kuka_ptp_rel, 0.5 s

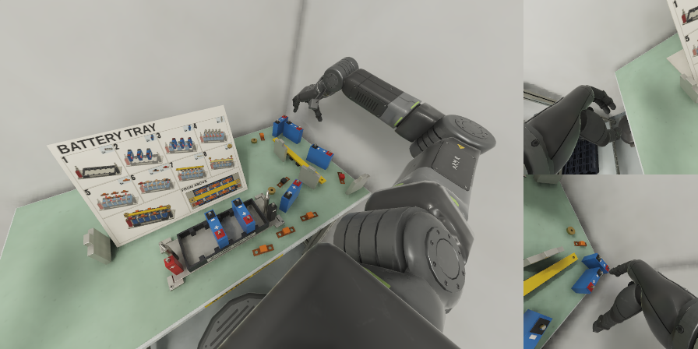R joints 125 93 -112 90 72 -59 -13, 443 -644 178, 4 -42 -91, 100 9 0, 96, tips 15 -12 123, 24 102 126, 6 106 126, -10 41 66, -21 39 60. L joints 75 74 -51 118 71 -83 40, 455 339 216, 0 0 -100, -100 0 0, 36, tips 15 -21 124, 24 -72 125, 6 -72 126, -10 -40 66, -21 -39 59. Torso joints 263. Base. Head -42 45. Camera 84 -55 531, 48 -47 -74, -67 -74 4

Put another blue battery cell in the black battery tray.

R: PTP_REL {A1 1.19, A2 18.46, A3 4.44, A4 13.74, A5 2.49, A6 -5.56, A7 -8.40}
R: GRIP(95.5)
L: PTP_REL {A1 0.03, A2 -0.06, A3 0.00, A4 -0.08, A5 0.00, A6 -0.03, A7 -0.05}
